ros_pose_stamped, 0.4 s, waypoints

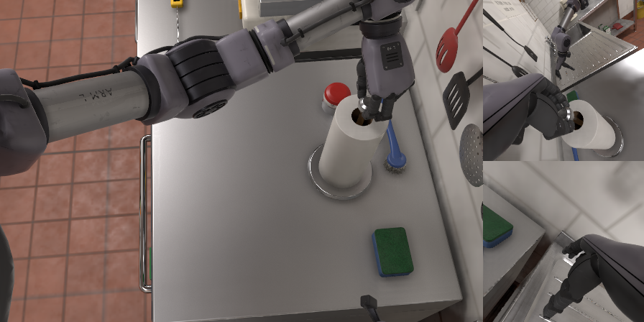R 621 45 984, 0 0 -100, 100 0 0, 96, tips 15 -12 123, 26 105 124, 5 106 125, -16 106 122, -40 102 103. L 570 437 1204, 1 0 -100, -17 99 0, 24, tips 16 -24 124, 22 -63 125, 5 -64 125, -12 -42 56, -28 -40 52. Camera 315 -24 1983, 3 43 -90, 100 -8 -1
right_pose: {position: {x: 0.6215, y: 0.0450, z: 0.9838}, orientation: {x: 0.707, y: 0.707, z: 0.000, w: 0.001}}
right_gripper: {position: 0.0960}
right_thumb: {thumb_x: 0.0150, thumb_y: -0.0120, thumb_z: 0.1231}
right_index: {index_x: 0.0259, index_y: 0.1054, index_z: 0.1244}
right_middle: {middle_x: 0.0050, middle_y: 0.1063, middle_z: 0.1253}
right_ring: {ring_x: -0.0161, ring_y: 0.1062, ring_z: 0.1217}
right_little: {little_x: -0.0397, little_y: 0.1020, little_z: 0.1032}
left_pose: {position: {x: 0.5701, y: 0.4365, z: 1.2045}, orientation: {x: -0.084, y: 0.996, z: -0.001, w: 0.005}}
left_gripper: {position: 0.0244}
left_thumb: {thumb_x: 0.0158, thumb_y: -0.0239, thumb_z: 0.1242}
left_index: {index_x: 0.0219, index_y: -0.0630, index_z: 0.1255}
left_middle: {middle_x: 0.0050, middle_y: -0.0636, middle_z: 0.1254}
left_ring: {ring_x: -0.0117, ring_y: -0.0420, ring_z: 0.0560}
left_little: {little_x: -0.0276, little_y: -0.0395, little_z: 0.0515}

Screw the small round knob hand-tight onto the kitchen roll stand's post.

right_pose: {position: {x: 0.6210, y: 0.0450, z: 0.9836}, orientation: {x: 0.707, y: 0.707, z: 0.000, w: 0.000}}
left_pose: {position: {x: 0.5691, y: 0.4358, z: 1.2044}, orientation: {x: 0.004, y: 1.000, z: 0.000, w: -0.001}}
left_gripper: {position: 0.0256}
left_thumb: {thumb_x: 0.0159, thumb_y: -0.0231, thumb_z: 0.1242}
left_index: {index_x: 0.0219, index_y: -0.0646, index_z: 0.1257}
left_middle: {middle_x: 0.0050, middle_y: -0.0641, middle_z: 0.1248}
left_ring: {ring_x: -0.0117, ring_y: -0.0412, ring_z: 0.0560}
left_little: {little_x: -0.0274, little_y: -0.0396, little_z: 0.0515}
